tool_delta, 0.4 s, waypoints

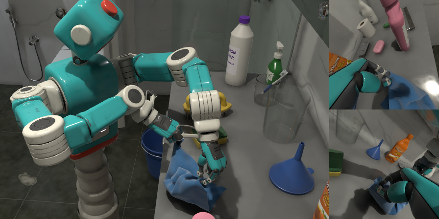R 33 542 636, 29 93 20, 86 -17 -48, 0, tips 11 28 80, 11 38 81, 4 30 41, -6 28 37, -14 28 34. L 84 529 485, -32 95 -3, -63 -18 75, 0, tips 8 -26 81, 11 -36 82, 4 -30 42, -6 -28 37, -14 -28 34. Camera 654, 0 58 82, 100 -1 0

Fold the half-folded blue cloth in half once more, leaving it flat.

R498515503496501503500t501509496i501491496m500500500r500500500l500500500 L500500500t504487495i501510496m500500500r500500500l500500500
